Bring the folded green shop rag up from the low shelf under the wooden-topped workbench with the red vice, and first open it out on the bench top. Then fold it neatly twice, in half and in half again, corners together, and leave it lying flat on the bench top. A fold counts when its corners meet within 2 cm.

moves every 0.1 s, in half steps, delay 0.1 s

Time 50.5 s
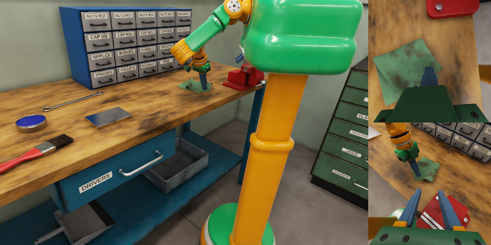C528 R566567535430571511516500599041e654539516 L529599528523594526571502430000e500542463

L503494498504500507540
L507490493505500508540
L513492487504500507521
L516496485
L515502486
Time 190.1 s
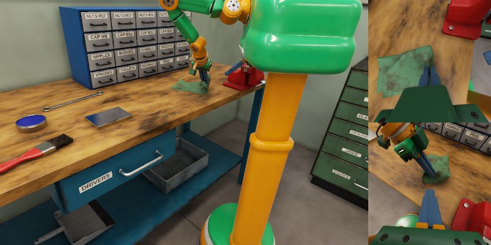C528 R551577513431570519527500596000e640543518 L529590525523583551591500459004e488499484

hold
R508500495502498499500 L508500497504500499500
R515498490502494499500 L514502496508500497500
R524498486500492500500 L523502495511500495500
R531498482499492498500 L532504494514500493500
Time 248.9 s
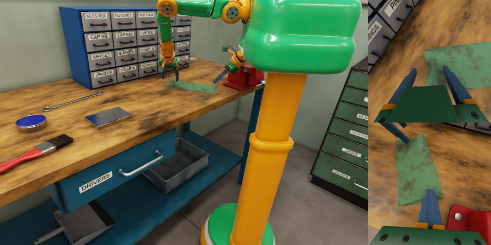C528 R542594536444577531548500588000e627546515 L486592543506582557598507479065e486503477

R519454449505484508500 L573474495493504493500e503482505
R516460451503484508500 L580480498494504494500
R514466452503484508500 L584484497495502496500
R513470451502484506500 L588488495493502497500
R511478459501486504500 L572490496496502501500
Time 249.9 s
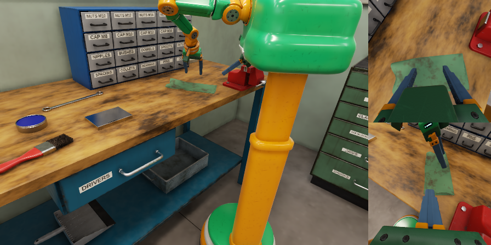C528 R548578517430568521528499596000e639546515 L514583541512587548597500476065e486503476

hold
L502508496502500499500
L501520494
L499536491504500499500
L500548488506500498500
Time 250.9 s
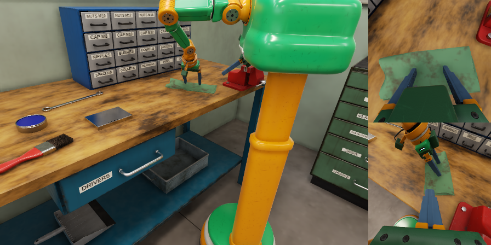C528 R548578517430569521528499596000e639546515 L514597540514584553597500475065e486511478

hold
hold
hold
hold
L499502498
L496506501
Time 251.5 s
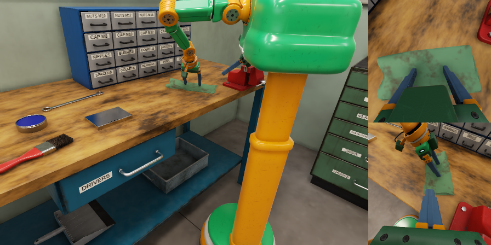C528 R548578517430569521528499596000e639546515 L514598540514584553597499475065e486511478

L494510499
L497510499
L502510499
L503508498
hold
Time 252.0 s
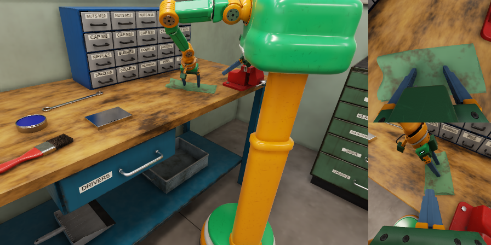C528 R548578516430568521528499596000e639546515 L512599540513584553597500475065e487513478

L502506499
L502506499499500498490
L502506499499500498490
hold
L503504498499500498503
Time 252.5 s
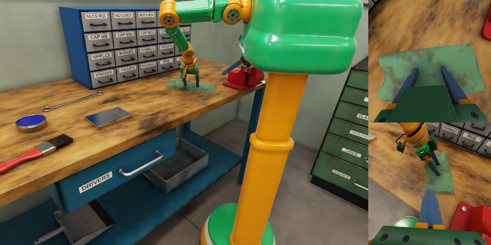C528 R548578517430569521528499596000e638546515 L512599540514583553597500475055e486513478

L503504498499500498495
hold
hold
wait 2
L502506499
hold
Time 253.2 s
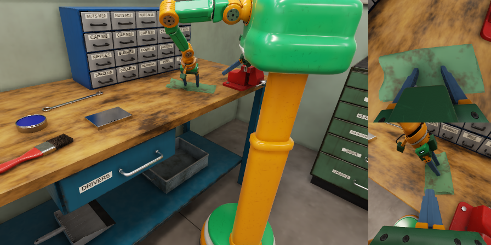C528 R548578517430569521528499596000e638546515 L512599540514583553597500475050e486513478

hold
L503504498498500501492
hold
hold
hold
L503506498499500498492
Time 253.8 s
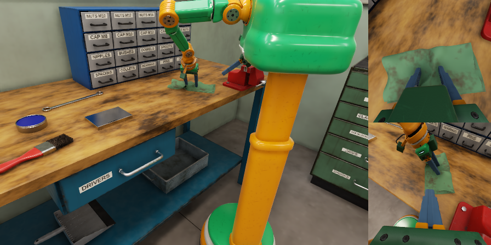C528 R548578517430569521528499596000e639546515 L512599540513584553597500475042e486513478

hold
L502504496
hold
L502504499500498500493
hold
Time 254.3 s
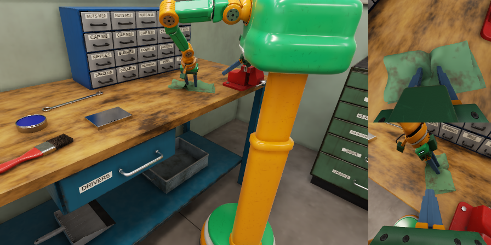C528 R548578517430569521528499596000e639546515 L512599540514584553597500475035e486513478

hold
L503506498
L503504498497500499492
hold
hold
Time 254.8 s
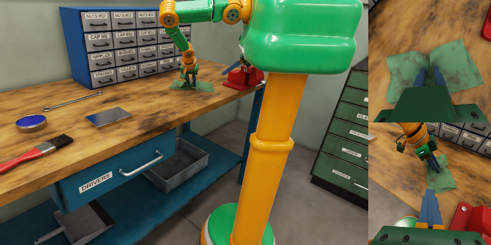C528 R548578517430568521528499596000e639546515 L512599540513584553597500476020e486513478

hold
L502506499500500500493
hold
L503504498
hold
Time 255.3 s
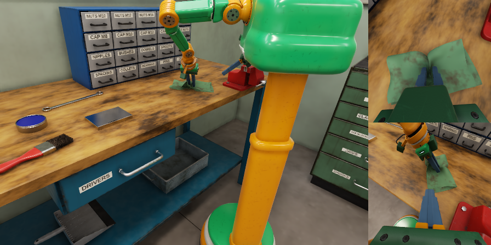C528 R548578517430568521528499596000e639546515 L512599540514584553597500476014e487513478

L502504499500500500494
hold
hold
hold
L501506497
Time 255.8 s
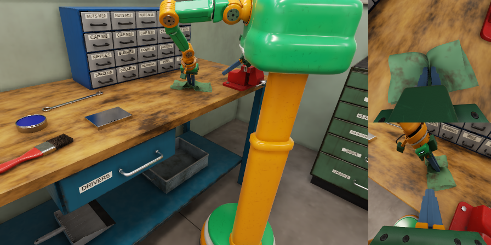C528 R548578517430568521528499596000e639546515 L513599540514583553597500475007e487513478

hold
hold
hold
L501504497
hold
hold
L501506497
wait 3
L501504497
hold
hold
L501506497
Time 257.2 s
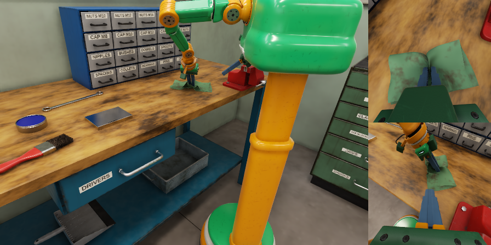C528 R548578517430568521528499596000e638546515 L512599540514583554597500475007e486513478

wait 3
L501504497
hold
hold
L501506497
hold
hold
L501504497
hold
L502506499
hold
L501504497
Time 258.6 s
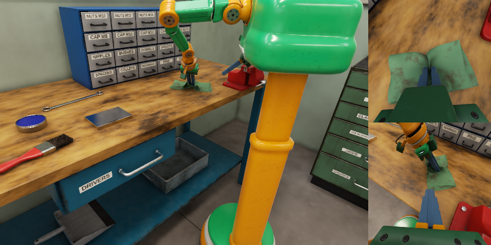C528 R548578517430569521528499596000e638546515 L512599540514583554597500475007e486513478

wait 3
L502506499
hold
hold
L501504497
hold
L502506499
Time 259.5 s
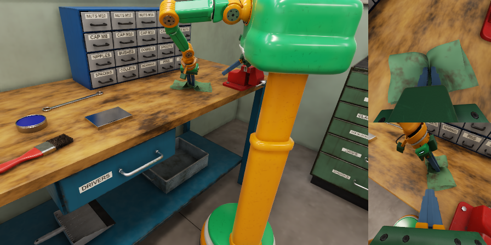C528 R548578517430569521528499596000e638546515 L512599540514583554597500475007e486513478

hold
hold
L502504499
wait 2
L501506497
hold
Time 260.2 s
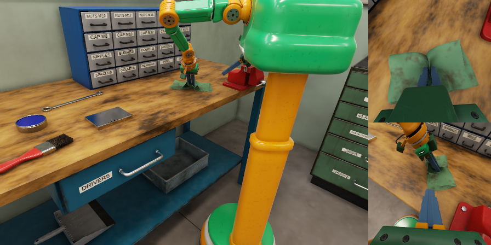C528 R548578517430569521528499596000e638546515 L512599540514583553597500475007e486513478

hold
L502504499
hold
hold
L501506497
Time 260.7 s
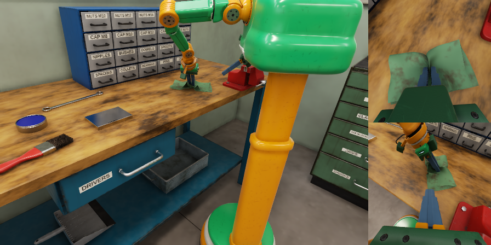C528 R548578517430569521528499596000e638546515 L512599540514583553597500475007e486513478

hold
hold
L502504499
hold
hold
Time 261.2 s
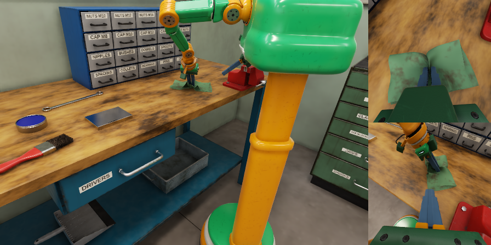C528 R548578517430569521528499596000e638546515 L512599540514583553597500475007e486513478

L501504497498500501497
hold
hold
hold
hold
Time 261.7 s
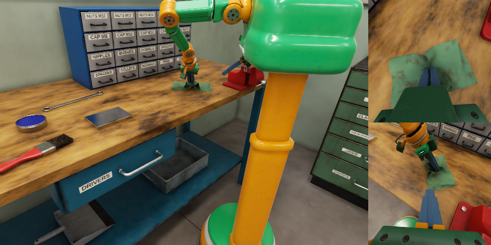C528 R548578517430568521528499596000e638546515 L512599540514584553597500475004e486512478

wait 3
L502504499500500500515
hold
hold
L502502499
L503504501498500501508
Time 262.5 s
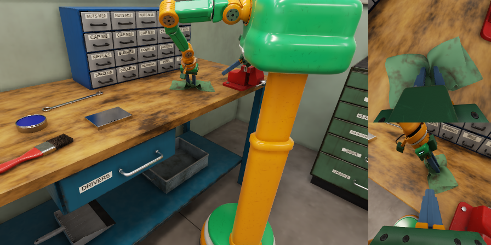C528 R548578517430569521528499596000e638546515 L512599540514583553597500475019e486513478

hold
L502502499
hold
L503502501500500500508
hold
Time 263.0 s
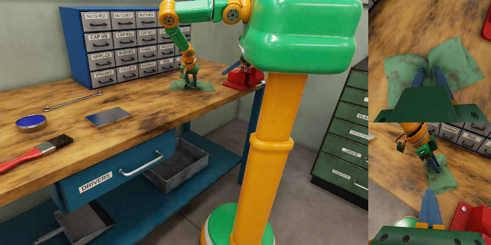C528 R548578517430569521528499596000e639546515 L512599540514584553597500475034e486513478

hold
L502504499
L503504501500500500509
L503502501
hold
hold
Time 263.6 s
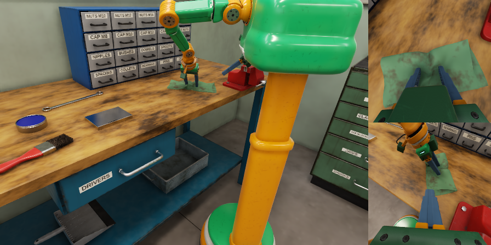C528 R548578517430569521528499596000e639546515 L513599540514584553597500475043e487513478

L502504499500500500508
hold
L500502500
hold
L501504502500500500509
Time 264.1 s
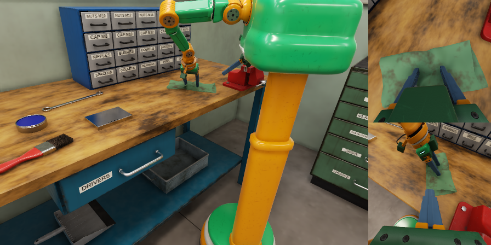C528 R548578517430569521528499596000e639546515 L512599541514584553597500475051e487513478

hold
L502502499
hold
L503502501497500499508
L503504501
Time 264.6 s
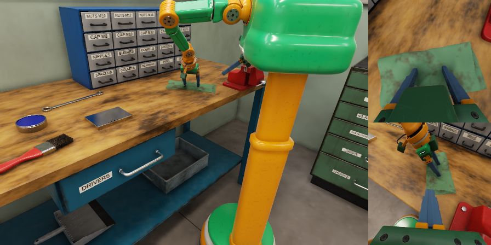C528 R548578517430569521528499596000e638546515 L513599541514584553597500475068e487513478

L502504499500500500500
hold
L502502499
hold
hold
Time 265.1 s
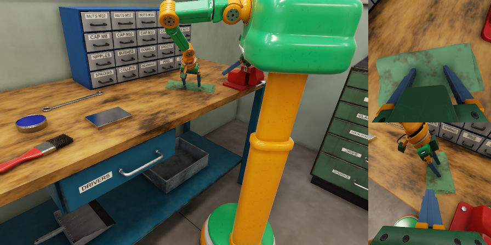C528 R548578517430569521528499596000e639546515 L513599541514584553597500475068e487513479

L502504499
hold
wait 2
L502502499500504500500
L503502498500514500500
L505502497499522498500
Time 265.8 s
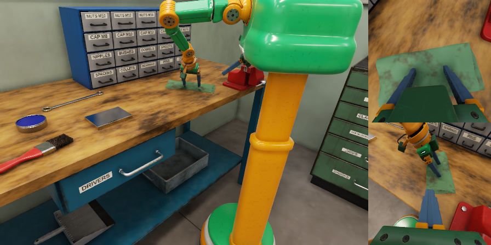C528 R548578517430569521528499596000e639546515 L513599541515584553596500473068e487513479

L505502497499528498500
L505502497500532500500
L506502498501534502500
L506502498500534500500
L508502497500536500500
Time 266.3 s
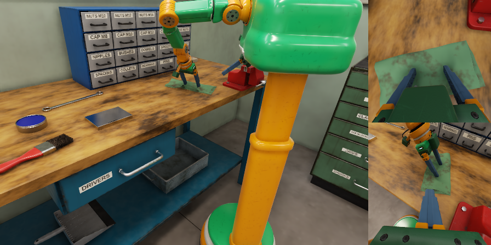C528 R548578517430569521528499596000e639546515 L513599540528584546585500447068e487513479

L509500496500538500500
L509502496499538498500
L508502497499536498500
L509500496500534500500
L509500496500530500500
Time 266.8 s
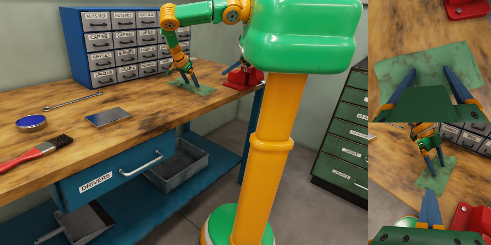C528 R548578517430569521528499596000e639546515 L515599540543584534563500423068e487516481

L508502497500528500500
L506502498500522500500
hold
hold
hold
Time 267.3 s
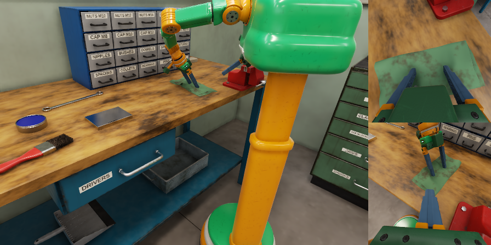C528 R548578517430569521528499596000e639546515 L516599540548584527548500412068e488519483

L505500497500504500500
L507500496500514500500
L509500496498522501500
L509500496498526501500
L509502496500530500500
L511502495499532498500
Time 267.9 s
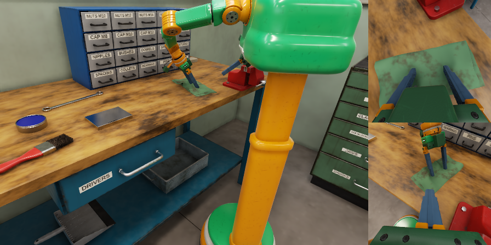C528 R548578517430569521528499596000e639546515 L517599540551584519535500406068e489522485

L513500494500534500500
L514500496500534500500
L512502497500534500500
L512502497500536500500
L511500495498534501500
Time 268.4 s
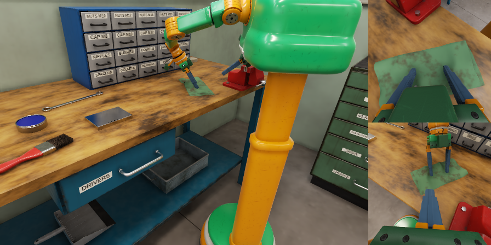C528 R548578517430569521528499596000e639546515 L519599539555584503505500400068e492527492

L511500495498534501500
L511502495500532500500
L511502495500530500500
L511500495500528500500
L511500495501526502500
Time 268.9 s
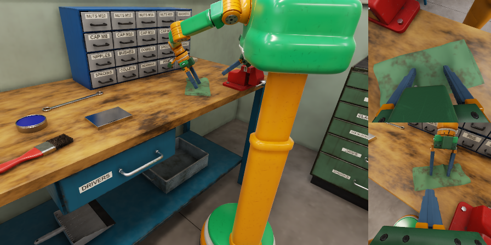C528 R548578517430569521528499596000e639546515 L522599538553583486474500403068e497530500

L509500496501520502500
hold
hold
L501500497498500501500
hold
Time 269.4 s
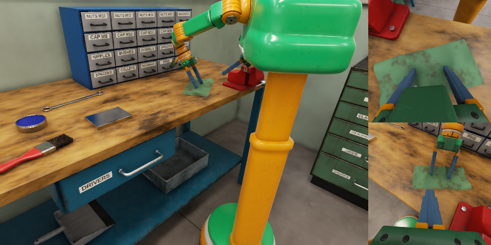C528 R548578517430569521528499596000e639546515 L523599538550584479461500408068e500531503

hold
hold
L502496496501498502492
L501490497501496502500
L498482501502494503500
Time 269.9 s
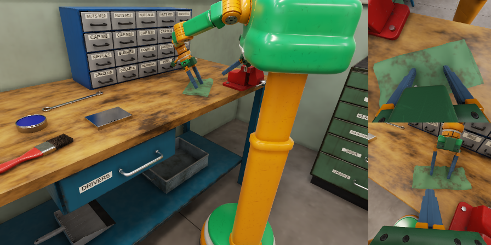C528 R548578517430569521528499596000e639546515 L523599538550584479461500408062e500531503

L496476505503490508500
L485478514505486511500
L475486524506484513500
L471496529504484514500
L471504529503486512503
